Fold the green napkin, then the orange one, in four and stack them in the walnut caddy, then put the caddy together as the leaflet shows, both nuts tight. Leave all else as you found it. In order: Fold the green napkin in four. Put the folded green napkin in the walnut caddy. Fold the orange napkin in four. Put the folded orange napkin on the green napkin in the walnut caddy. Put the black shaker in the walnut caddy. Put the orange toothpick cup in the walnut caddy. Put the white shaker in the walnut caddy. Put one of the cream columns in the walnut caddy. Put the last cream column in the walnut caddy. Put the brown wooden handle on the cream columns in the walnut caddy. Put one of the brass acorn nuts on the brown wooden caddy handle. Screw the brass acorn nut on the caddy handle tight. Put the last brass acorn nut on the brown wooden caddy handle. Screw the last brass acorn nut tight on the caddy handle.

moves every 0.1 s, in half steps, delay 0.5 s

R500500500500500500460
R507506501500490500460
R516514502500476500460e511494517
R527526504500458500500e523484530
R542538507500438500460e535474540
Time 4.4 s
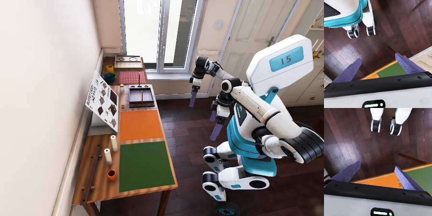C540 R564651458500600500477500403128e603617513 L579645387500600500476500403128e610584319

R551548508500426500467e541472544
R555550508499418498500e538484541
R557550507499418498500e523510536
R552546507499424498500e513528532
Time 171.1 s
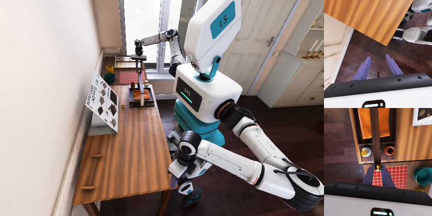C540 R463671577500600500401500513024e528577547 L531667328500600500569500573055e598597294

R499502498500602500500
R499502498500604500500
R499500498500604500500
R499500498500604500500
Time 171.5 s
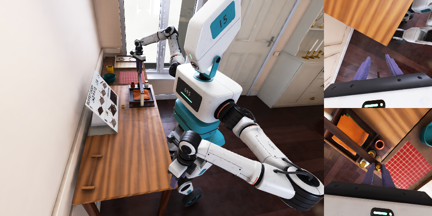C540 R464671577500600500439500579024e524573545 L531667328500600500569500573055e598597294

R499500498500604500500
R499500498500604500500
R499500498500604500500
R499500498500604500500
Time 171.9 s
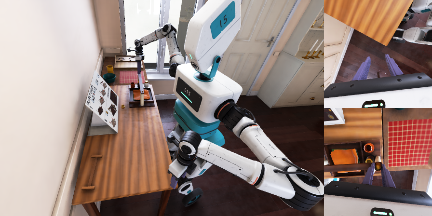C540 R464671577500600500513500599024e520568541 L531667328500600500569500573055e598597294

R499502498500604500500
R499502498500602500500
R499502498500602500500
R499502498500604500500
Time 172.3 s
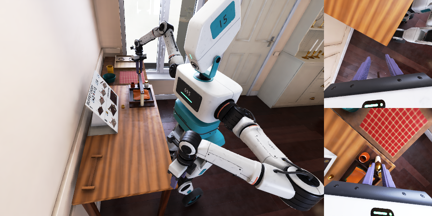C540 R464671577500600500579500561024e514564537 L531667328500600500569500573055e598597294

R499502498500604500500
R499502498500604500500
R499502498500604500500
R499502498500604500500
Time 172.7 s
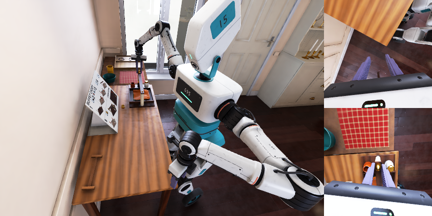C540 R463671577500600500599500488024e507562532 L531667328500600500569500573055e598597294

R499502498500604500500
R499502498500596500515
R499502498500558500512
R499500498500520500500
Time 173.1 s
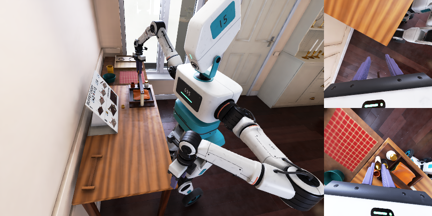C540 R463671577500600500561500421024e499561526 L531667328500600500569500573055e598597294

hold
hold
hold
R500500500500492500500
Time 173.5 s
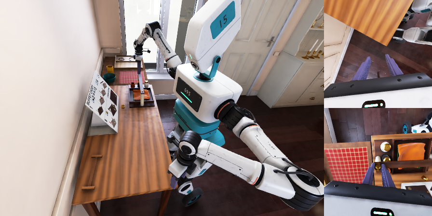C540 R463671577500600500499500400024e492562521 L531667328500600500569500573055e598597294

R500500500500456500500
R500500500500418500500
R501500502500400500500
R501500502500396500500
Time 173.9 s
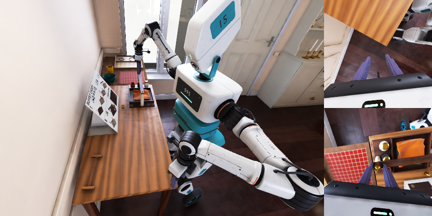C540 R463671577500600500490500401036e491563520 L531667328500600500569500573055e598597294

R500500500500396500500
R500500500500396500500
R500500500500398500500
R500500500500398500500
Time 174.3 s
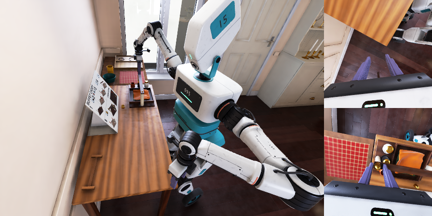C540 R463671577500600500531500405036e494562523 L531667328500600500569500573055e598597294

R500500500500396500500
R500502500500396500500
R500500500500398500500
R500500500500398500500
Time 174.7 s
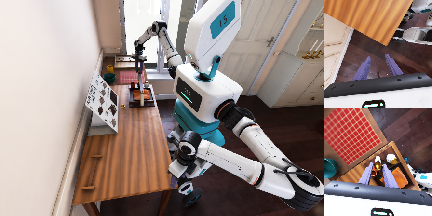C540 R463671577500600500589500455036e502561528 L531667328500600500569500573055e598597294

R500500500498396501500
R500500500498396501500
R501500502500398500500
R502500499500398500500
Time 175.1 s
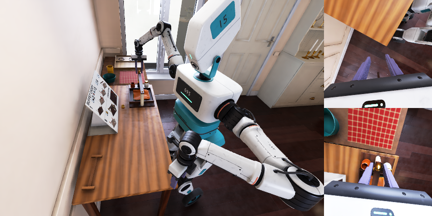C540 R463671577500600500595500532036e509563533 L531667328500600500569500573055e598597294

R499500498500396500500
R500502500500396500500
R500502500500398500500
R501500502500398500500
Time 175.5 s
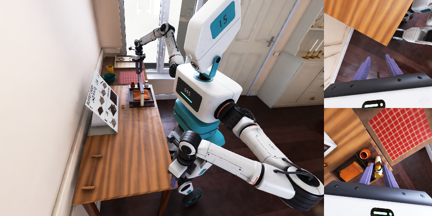C540 R463671577500600500545501589036e516566539 L531667328500600500569500573055e598597294

R500500500500396500500
R500500500500396500500
R500500500500396500500
R500500500500404500500
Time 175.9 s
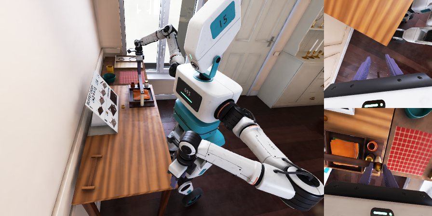C540 R463671577500600500468500595036e521570543 L531667328500600500569500573055e598597294

R500500500500440500500
hold
hold
R500500500500500500464
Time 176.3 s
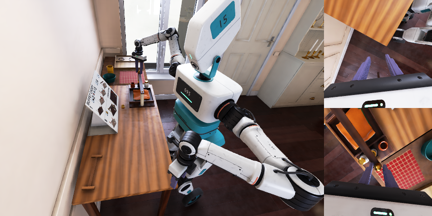C540 R463671577500600500411500545036e526575546 L531667328500600500569500573055e598597294

hold
hold
hold
hold
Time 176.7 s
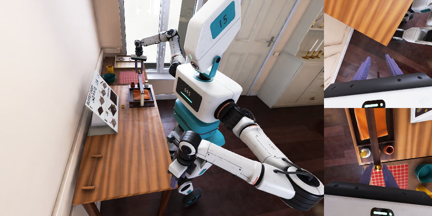C540 R463671577500600500400500510036e528577547 L531667328500600500569500573055e598597294

hold
R500500500500544500493
R500500500500588500500
R500500500500602500500
R500500500500602500504
R500500500500604500500
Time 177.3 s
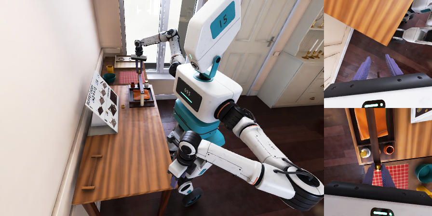C540 R463671577500600500400500510025e528577547 L531667328500600500569500573055e598597294

R500500500500604500500
R500500500500602500500
R500500500500602500500
R500500500500602500500
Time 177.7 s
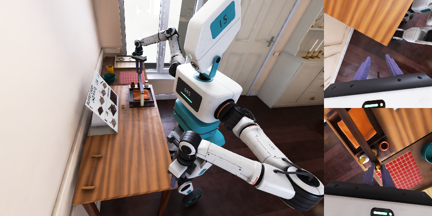C540 R463671577500600500418500557025e525574546 L531667328500600500569500573055e598597294

R500500500499602498500
R499500498499604498500
R499500498500604500500
R499500498500602500500
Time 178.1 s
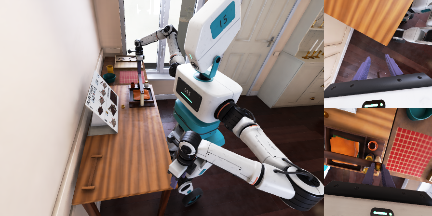C540 R463671577499600500482500598025e521570542 L531667328500600500569500573055e598597294

R500500500500602500500
R499500498500602500500
R499500498500600500500
R499500498500588500500
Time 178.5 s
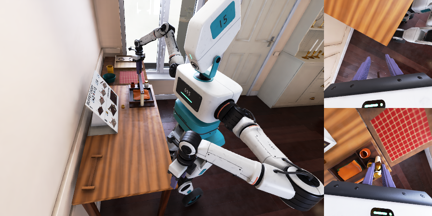C540 R463671577500600500557500582025e516566538 L531667328500600500569500573055e598597294

R499500498500574500500
R499500498500568500500
R500500500499568498500
R500500500499566498500
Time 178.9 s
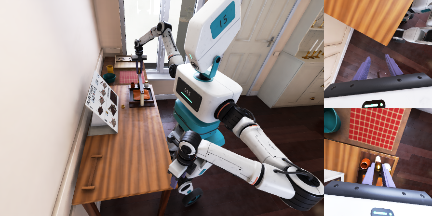C540 R463671577500600500598500519025e509563534 L531667328500600500569500573055e598597294

R500500500500562500490
R500500500500540500490
hold
hold
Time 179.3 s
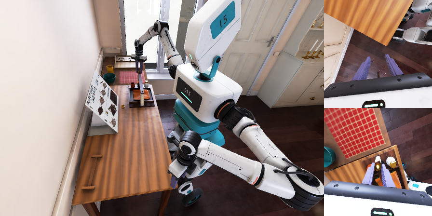C540 R463671577499600500592501461026e504561530 L531667328500600500569500573055e598597294

hold
hold
hold
hold
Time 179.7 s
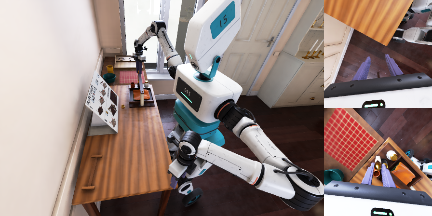C540 R463671577500600500569500427026e500561527 L531667328500600500569500573055e598597294

R501500502500528500500
R501500502500556500500
R500500500500566500500
R499500498499562498500
R500500500499540498500
R500500500500516500500
hold
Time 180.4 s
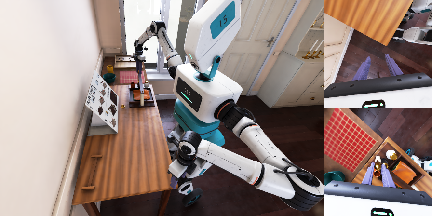C540 R463671577499600500562500421026e499562526 L531667328500600500569500573055e598597294

hold
R502500499500502500515
R502500499500502500512
hold
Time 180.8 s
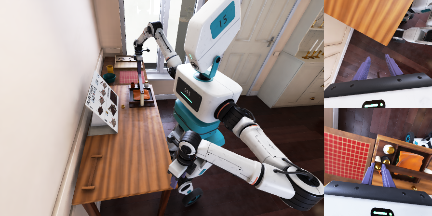C540 R463671577500600500526500404026e495562523 L531667328500600500569500573055e598597294

hold
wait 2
R497488499
R499466496500498500500
R494450481500480500507
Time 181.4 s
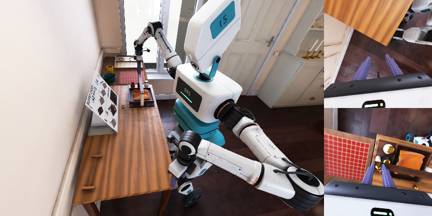C540 R463671577500600500525500403026e495562523 L531667328500600500569500573055e598597294

R488446453500454500500
R479464431500434500500
R475494417500420500500
R473518412500412500500
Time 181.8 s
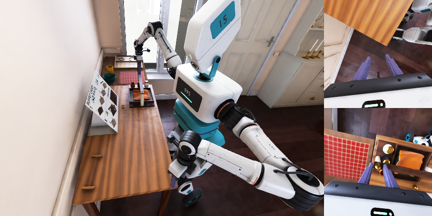C540 R463671577500600500524500403038e495561523 L531667328500600500569500573055e598597294

R474524409500412500500e524488501
R474524409497412499500e536498524
R474522409497412499500e539510543
R474524409498412501500e534522553
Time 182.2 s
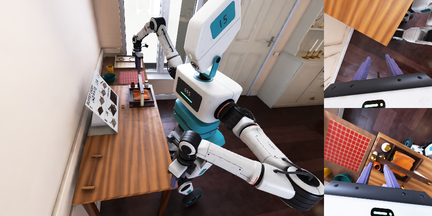C540 R461661568500600500552500415045e499553517 L531667328500600500569500573055e598597294

R472522410501412502500e520530550
R473522412500412500500
R473522412500412500500
R472524410498412501500
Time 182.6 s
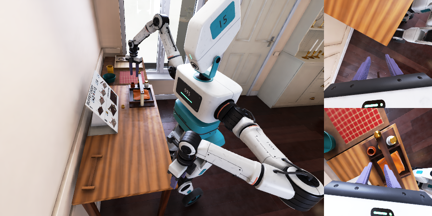C540 R456664551500600501591500458045e505550517 L531667328500600500569500573055e598597294

R474524409498412501500
R474526409498412501500
R474530409498412501500
R476548419498424501500
